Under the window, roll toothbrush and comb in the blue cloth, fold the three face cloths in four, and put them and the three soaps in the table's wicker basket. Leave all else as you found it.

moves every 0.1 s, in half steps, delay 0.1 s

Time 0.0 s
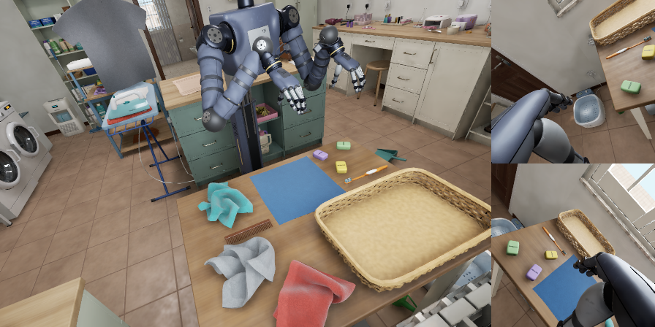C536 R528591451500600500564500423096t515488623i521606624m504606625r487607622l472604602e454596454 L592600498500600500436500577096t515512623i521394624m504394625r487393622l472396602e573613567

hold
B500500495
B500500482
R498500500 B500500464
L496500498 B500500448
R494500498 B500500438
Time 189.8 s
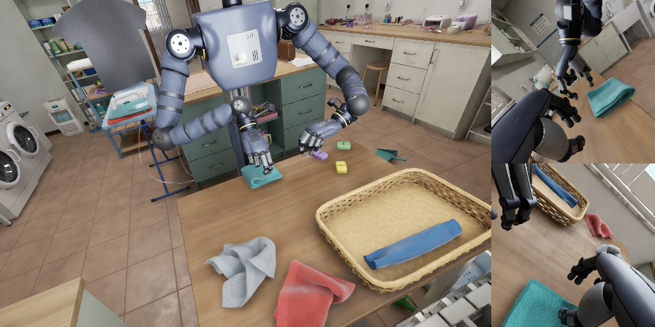C536 R496627414503600492535491407048t514516624i524578625m506578625r490541566l478539559e405599438 L536623420460591487586542529020t515470624i524435625m506436625r490460566l478461559e596593506

R486500537469500488500i500503500m500503500e465506540 L500500500
R483504543469500488500t501496500i500504500m500503500e465506544
R483506545469500488500t501496500i500504500m500504500e467504544
R483506545469500488500e471502542
R483506545469500488500t500496500i500504500m500504500
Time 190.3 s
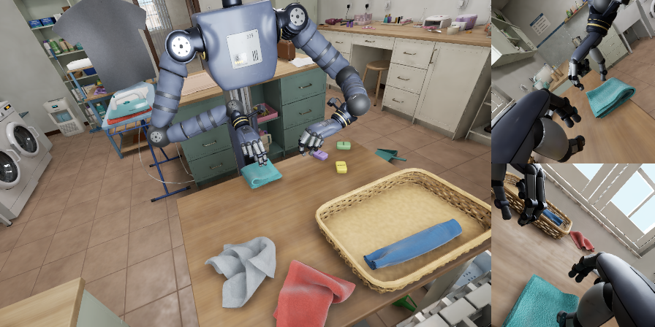C536 R492627424514592463533461414058t515510624i524584625m506583625r490541566l478539559e397600450 L536623420460591487586542529020t515470624i524435625m506436625r490460566l478461559e596592506

R483506543469500488500m500503500
R483506543469500488500t500495500i500504500m500505500
R483508543471500490500t500497500m500503500
R485520539473500490500t500495500i500505500m500505500
R488532531477500490500i500503500m500503500
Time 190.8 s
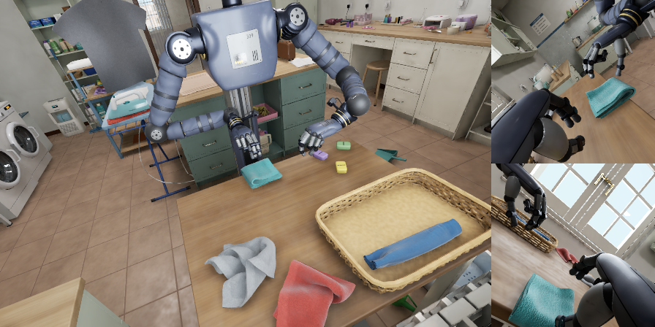C536 R488628435523577440528436429068t515505624i524589625m506589625r490541566l478539559e392601460 L536623420460591487586542529020t515470624i524435625m506436625r490460566l478461559e596593506

R490536529479500491500t500495500i500505500m500505500
R490536525480500493500t500496500e511510513
R495536514488500495500
R500534498
R502534494
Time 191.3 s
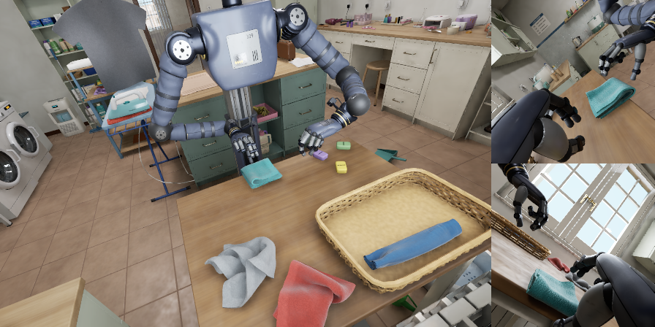C536 R486638440528564428523423440080t515499624i524594625m507594625r490541566l478539559e394603463 L536623420460591487586542529020t515470624i524435625m506436625r490460566l478461559e596593506

R503532490500500502500
R507518478
R512504467500500500500
R517498459
R515496461t500505500i500496500m500495500
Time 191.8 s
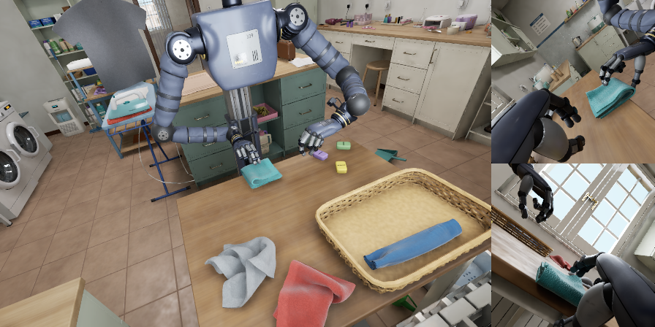C536 R488643435527564428523423440080t515499624i524594625m507594625r490541566l478539559e397604460 L536623420460591486586542529020t515470624i524435625m506436625r490460566l478461559e596593506

Rt500506500i500495500
R500496500t500510500i500492500m500491500
R495496510t500513500i500488500m500488500
R495496512t500512500i500488500m500488500
R495496510t500511500i500488500m500488500
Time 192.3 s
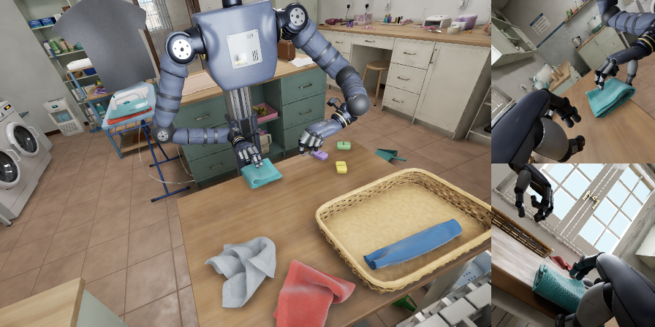C536 R489642432527564428523423440056t515512624i524583625m506582625r490541566l478539559e396604460 L536623420460591487586542529020t515470624i524435625m506436625r490460566l478461559e596593506

R497496508t500510500i500488500m500488500
R497496508t500509500i500488500m500488500
R497496508t500509500i500488500m500488500
Rt500510500i500494500m500495500
Rt500503500i500499500m500499500
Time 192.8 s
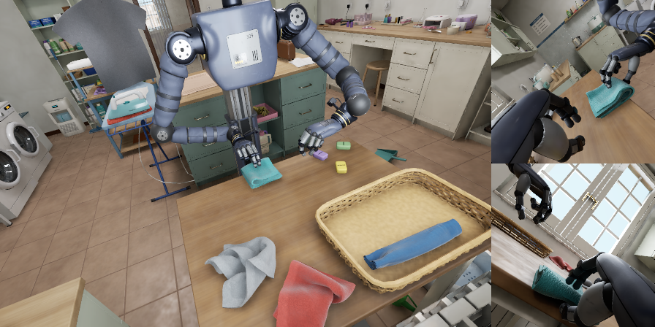C536 R488641434527564428523423440023t515526624i524564626m506564625r490541566l478539559e396604461 L536623420460591487586542529020t515470624i524435625m506436625r490460566l478461559e596593506

Rt501508497i499494498m500495498r500500499
Rt502517494i498488497m499489496r500500497l501501498
Rt502523492i498486496m499486495
Rt502518494m499490496r500500497l501501497
Ri499490496m500491496r500500497
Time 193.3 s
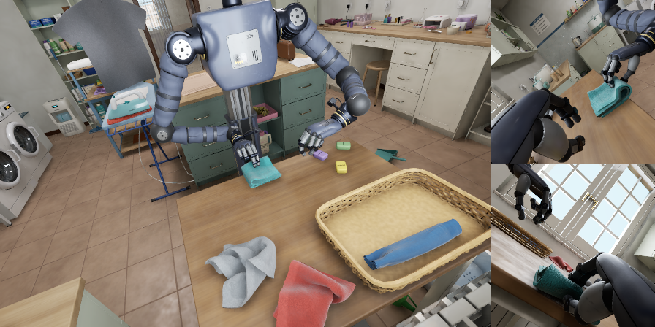C536 R488641434527564428523423440006t516537622i523558624m506558624r490541563l479540557e396604461 L536623420460591487586542529020t515470624i524435625m506436625r490460566l478461559e596593506

Rt502517493i499489496m500490496l500500498
Rt502518493r500500497l500500498
Ri498488496m499489496l500500498
Rt501519493r500501497l500501498
R500496500i497488496m499488495r500501497l500501498 L502498500500498500500t500501500i500499500m500499500
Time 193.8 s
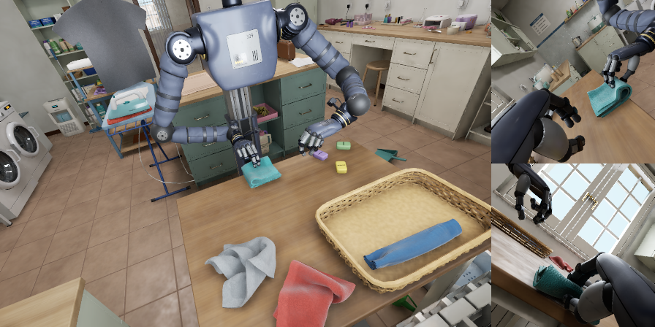C536 R488641434527564428523423440005t516537622i524557625m507557624r490541559l479540554e396604461 L536623420460591487586542529020t515470624i524435625m506436625r490460566l478461559e596593506

R502480496i497488496l500501498e499496488 L518494503500492500500
R505464490t501521492i497487495m499488494r500501498l500501498 L534488506500484500500t500502500i500498500m500498500
R505454486m499488494 L542484509500480500500i500499500
R505452486r500501499 L542482509500478500500t500502500i500498500m500498500
R507452484 L542482509500480500500i500499500
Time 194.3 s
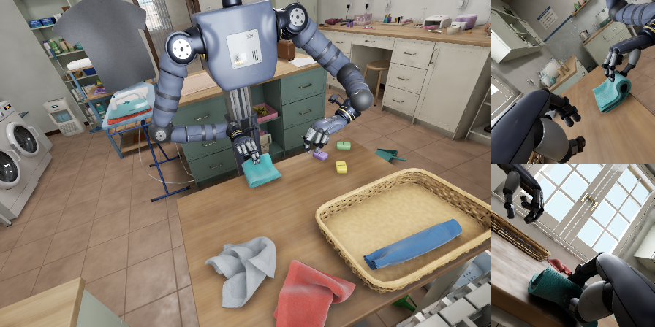C536 R489633432527564428523423440005t516537623i523556625m507557625r490542556l478542551e394602458 L543620421462591482582542539024t515472624i524434625m506434625r490460566l478461559e600590514

R509452481m498487494r500501500 L542484509500480500500t500502500i500498500m500498500
R509452479i498487495 L542486507500480500500
R509454481 L542484507500480500500t500502500i500498500m500498500
R511454481e505498480 L542484507500480500500
R514454477t502522491 L540484507500478500500e520472533
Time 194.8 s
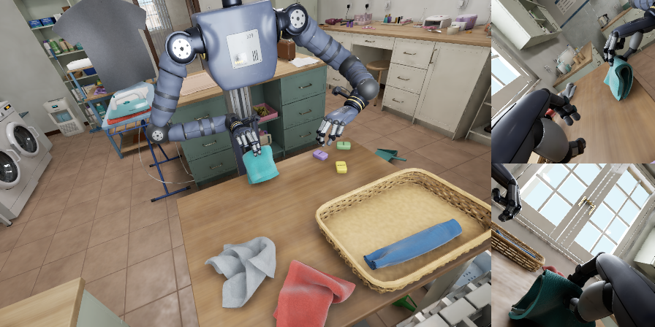C536 R491620427527564428523423440005t516536623i524556625m507556625r490543556l478542551e395601454 L555616423466591475573542554029t515475624i524431625m507431625r490460566l478461559e605584524

R522458467 L536486500500478500500
R533462456 L532486496500478500500
R539464448 L531486492500476500500
R541466449i497487495 L531488492500476500500
R539466450e538500464 L531488492500478500500
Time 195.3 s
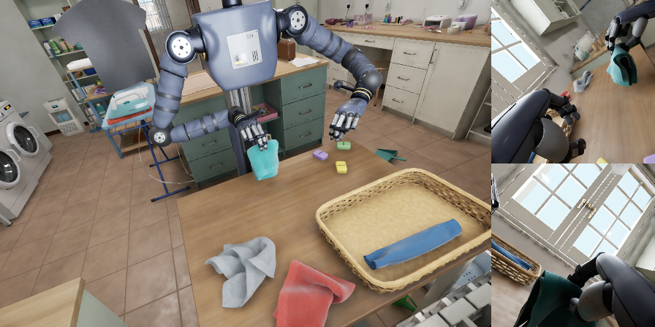C536 R499610416527564428523423440005t516536623i524556625m507556625r490543556l478542551e402603448 L564612422472591469560542568030t515475624i524431625m507431625r490460566l478461559e608578530

R541466451 L531486492500478500500
R548476447 L529486492500476500500
R554488443 L531486492500476500500
R556494441e552500467 L531486490498476500500
R556494443e552496465 L531488490498476500500
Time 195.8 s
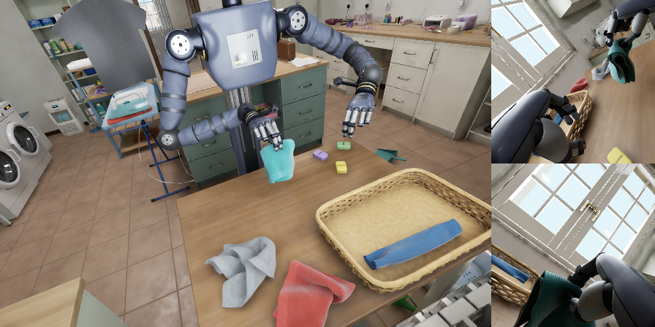C536 R512604402527564428523423440005t516536623i523556626m507556625r490543556l478542551e415603439 L573608420479591463543542580030t515475624i524431625m507431625r490460566l478461559e610574533

R556494443e552494469 L531488492500478500500
R556494443e552494473 L531486492500478498500
R556494443e552492473 L531486492500476498500
R556494443e554490473 L526488494500478500500
R556494443e554488475 L516492495500486500500
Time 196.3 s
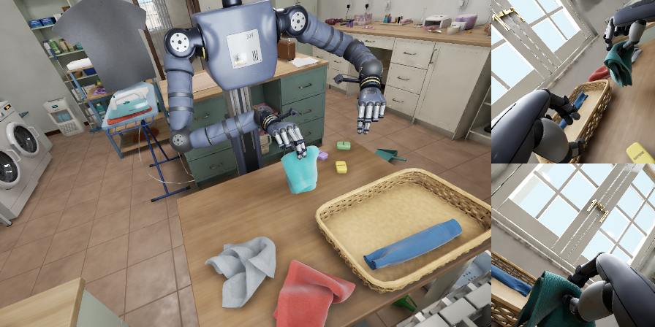C536 R527603386527564428523423440005t516536623i523556626m507556625r490543556l478542551e429601431 L581605417488591459526542587030t515475624i524431625m507431625r490460566l478461559e610574535

R554496443e552486477 L506498498
R550498447e547484479
R545502451 L500500500500500500500
R543502451
R543502451
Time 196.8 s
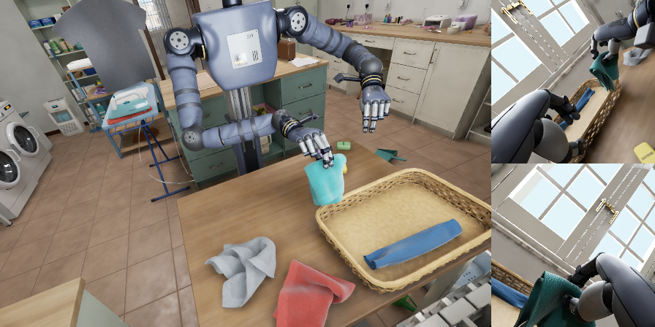C536 R541602371527564428523423440005t516536623i523556626m507556625r490543556l478542551e443597426 L583604417490591459522542588030t515475624i524431625m507431625r490460566l478461559e609575535

R543504453
R541504453
R533506460e537478486
R524508471
R513506485
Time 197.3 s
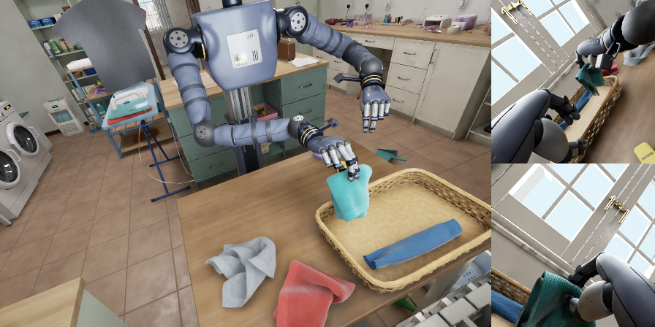C536 R552604359527564428523423440005t516536623i523556626m507556625r490543556l478542551e453592423 L583604417490591459522542588030t515475624i524431625m507431625r490460566l478461559e609574535

hold
hold
hold
hold
hold
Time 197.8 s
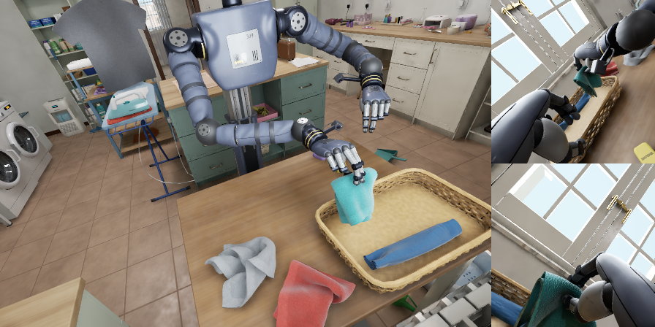C536 R553604358527564428523423440005t516536623i523555626m507556625r490543556l478542551e454592423 L583604417489591459522542588030t515475624i524431625m507431625r490460566l478461559e609574535

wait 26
R492494526510500503500
R485488549518500507500
R482484561521500509500
R482488559521500509500t502523491i498487495m499487494e492508505
R485498553523500510500e496506504
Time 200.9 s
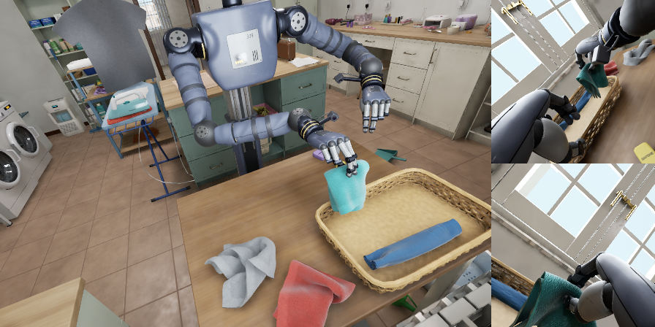C536 R550602369524574437527432431005t516536623i523555625m507556625r490543556l478542551e451595425 L583604417489591459522542588030t515475624i524431625m507431625r490460566l478461559e609574535

R487510549525500510500e500506506
R487514547527500510500i498487495m498487494
R487516543525500510500
R492522530521498509500t502525490
R495532512516496507500i496487495
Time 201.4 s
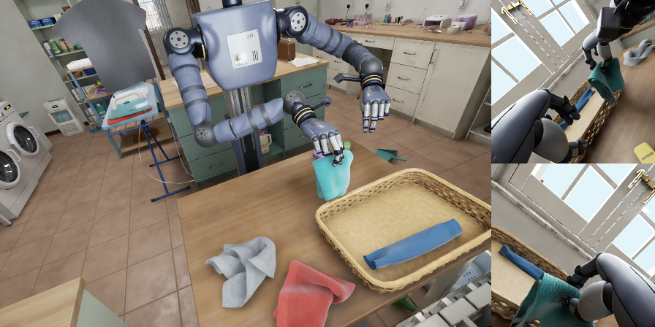C536 R546606382517588455532452418005t516534624i524553625m508555625r490543556l478542551e451596427 L583604417489591459522542588030t515475624i524431625m507431625r490460566l478461559e609575535

R498538502514496505500
R498536498514496505500m497487494
R505522486512498505500t502526490
R510510473510500505500
R514502465508500503500
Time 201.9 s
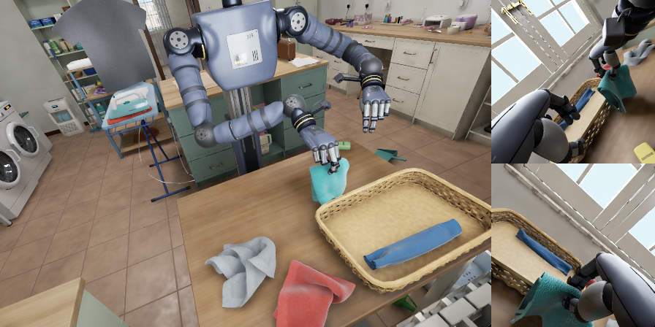C536 R546614381514593467536464414004t515534624i523553626m504553625r490543556l478542551e452596427 L583604417490591459522542588030t515475624i524431625m507431625r490460566l478461559e609575535

R515504461508500505500t503527489i498487494
R515504461510500503500e521476479
R514504463510500503500
R512506463508500503500
R514508463508500503500
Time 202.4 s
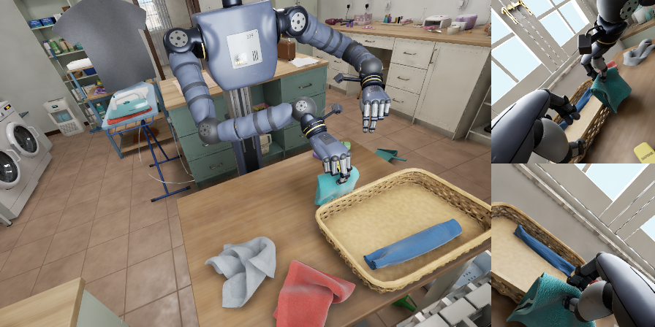C536 R550615371510596475537473411004t516534624i524553625m503553625r490543556l478542551e458590423 L583604417489591459522542588030t515475624i524431625m507431625r490460566l478461559e609575535

R514510463508500505500
R514510463508500505500
R514510463508500503500e521466481
R512512465508500503500e520458473
R512516465508500503500e522458475
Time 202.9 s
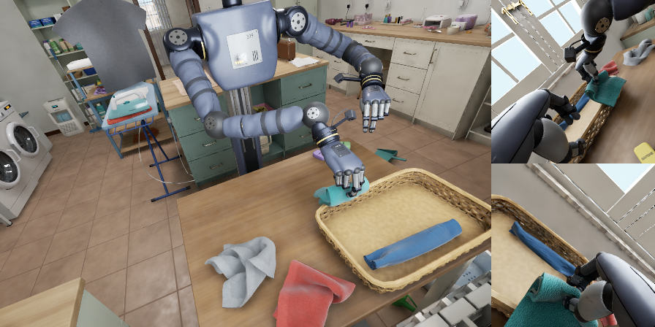C536 R554618361507598482538481410004t516534624i524553625m503553625r490543556l478542551e465582418 L583604417490591459522542588030t515475624i524431625m507431625r490460566l478461559e609574535

R512522467508500503500e525462484
R512524467506500502500e527462488
R512522469504500502500e531462492
R507512480
R501502492502500500500
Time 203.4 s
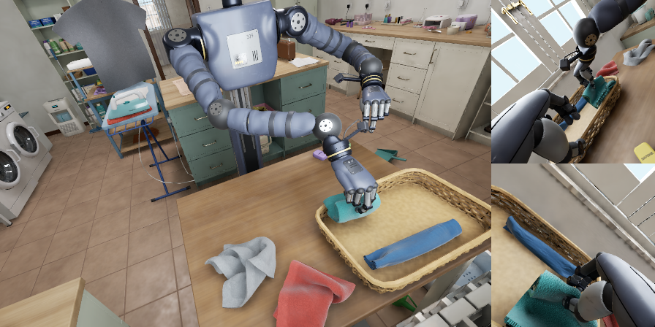C536 R557624353504599488539487409004t516534624i523553625m504553625r490543556l478542551e472573415 L583604417489591459522542588030t515475624i524431625m507431625r490460566l478461559e609575535

hold
hold
hold
hold
R505510492e508488501
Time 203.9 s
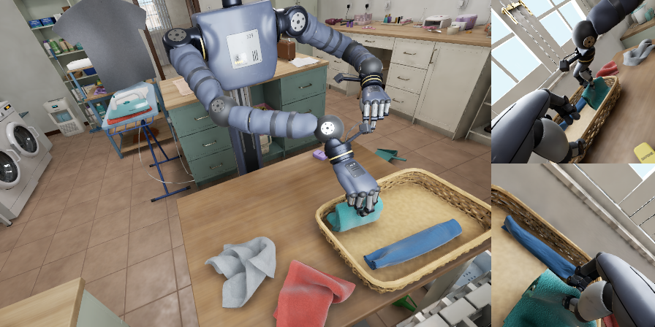C536 R557624352504599489539488409004t516534624i523553625m504552625r490543556l478542551e472572415 L583604417489591459522542588030t515475624i524431625m507431625r490460566l478461559e609575535

R507520484498500500500e518480501
R507522478e528478506
R507522478496500498500e528480508
R507522482494500496500e525486510
R505522486492500495500e521494511
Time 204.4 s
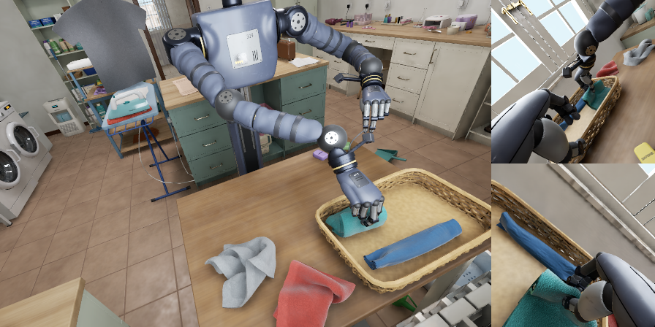C536 R559630347506599486539485409004t516534624i523553625m504553625r490543556l478542551e479567417 L583604417489591459522542588030t515475624i524431625m507431625r490460566l478461559e609574535

R503524488492500497500e523498516
R503520490492500497500e525498518
R502512494494500498500e515500511
hold
hold
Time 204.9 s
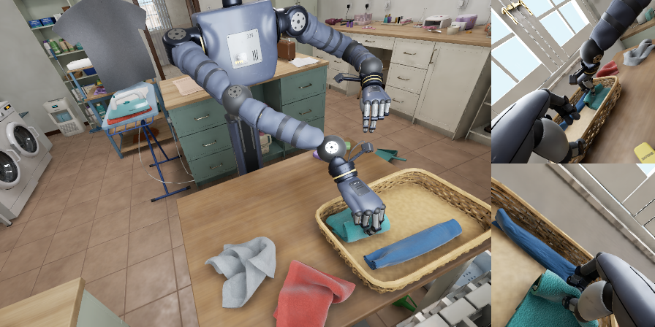C536 R560634345508598480538479410003t516534624i524553625m504553625r490543556l478542551e483567420 L583604417489591459522542588030t515475624i524431625m507431625r490460566l478461559e609574535

hold
R500500498
R502496494492500495500t502524491i498490496m502490495r500500501l500500501
R505494488484500493500t501514496i499497498m502497497r500499502l500500503
R503494486482500493500t499496500i500511500m502512500r500499505l501498506
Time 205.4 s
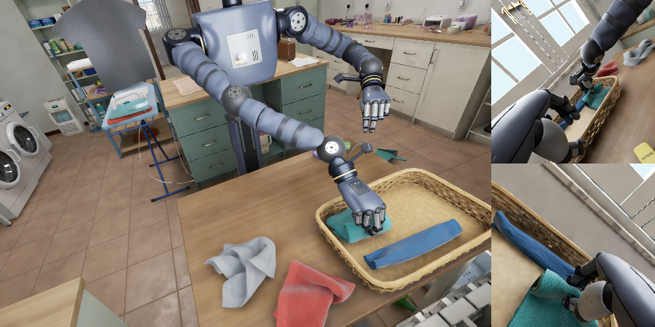C536 R561634344510596475538473411004t517535624i524554626m506554626r490543557l478542552e483568420 L583604417489591459522542588030t515475624i524431625m507431625r490460566l478461559e609574535

R505494484482500493500t498499500i499505500m501506500r500498508l501498507
R505492484481500491500t498489500i499512499m501513499
R507490486481500491500t499494500i500506499m500506500r500499504l501499503
R505484488486500493500t499486500i500512500m500511500l500500501
R505474488490500495500t500496500i500503500m500502500r500500501
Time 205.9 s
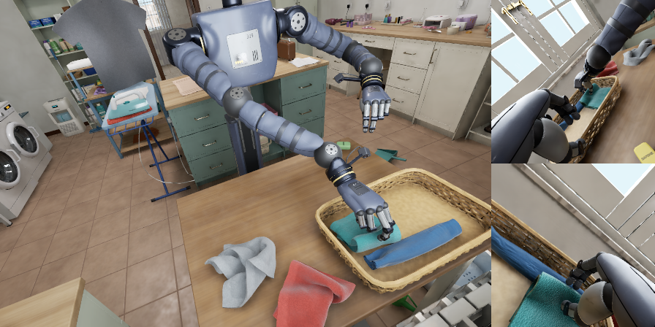C536 R562631339517590461535457417028t515525624i524568625m506569625r490541565l479539559e483569421 L583604417489591459522542588030t515475624i524431625m507431625r490460566l478461559e609574535

R503468488492500497500t500491500i500509500m500508500
R501466492494500498500t501495500i500506500
R492460501
R481454513
R475448516e431492453
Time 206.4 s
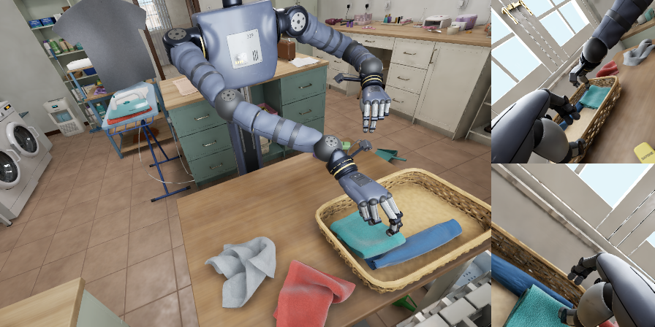C536 R561621339518588457534453419045t515517624i524577625m506576625r490541566l478539559e473568414 L583604417489591459522542588030t515475624i524431625m507431625r490460566l478461559e609574535

R477450517e444486464
R485468511
R496490506
hold
hold
